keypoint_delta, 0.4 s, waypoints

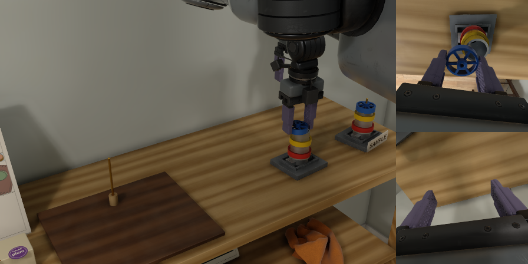R 267 559 1357, 0 100 0, -91 0 -41, 94. L 239 598 1117, 0 100 1, 91 0 41, 51. Base. Camera 1549, -1 48 88, 100 1 0

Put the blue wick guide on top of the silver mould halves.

R500500500 L516508522493499498506499505 B500500500
